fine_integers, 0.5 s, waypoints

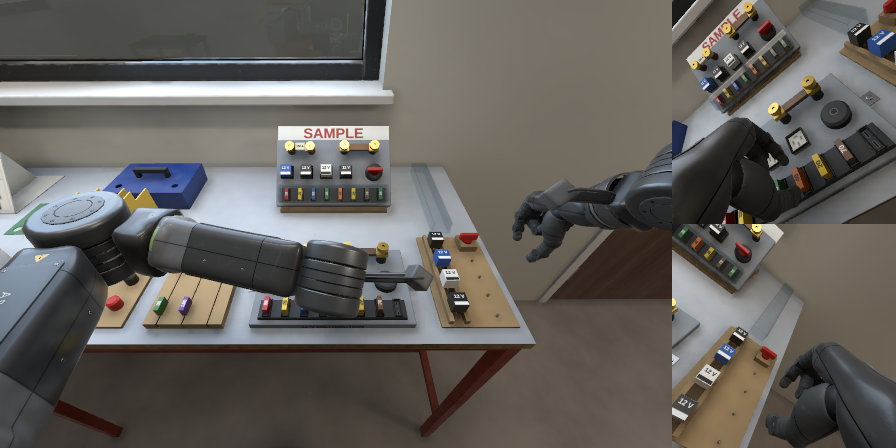R 428 -328 162, 0 0 -100, 100 -1 0, 20, tips 15 23 124, 15 71 126, 6 44 74, -10 41 66, -22 39 59. L 384 -14 75, 0 0 -100, -100 0 0, 15, tips 15 -27 124, 15 -69 126, 7 -45 63, -10 -43 56, -22 -42 51. Base. Head 0 40. Camera 103 -4 513, 73 0 -68, 0 -100 0
42750,-32792,16165,-22312,-22055,-27,1969,1473,2278,12443,1532,7117,12553,583,4377,7400,-1027,4060,6634,-2164,3927,5949,38434,-1432,7490,22192,-22229,-14,1538,1513,-2653,12430,1512,-6874,12563,691,-4508,6271,-989,-4308,5602,-2193,-4155,5132,0,0,0,-1,6970

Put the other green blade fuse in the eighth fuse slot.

42726,-32684,16193,-22323,-22063,-10,2011,1406,2222,12437,1568,7082,12553,571,4384,7417,-1029,4064,6651,-2103,3933,5902,38514,18735,7724,22178,-22222,-46,1997,1512,-2234,12435,1517,-7136,12562,619,-4314,7404,-972,-4109,6565,-2123,-3836,5874,-12,-10,-7,-7,6962
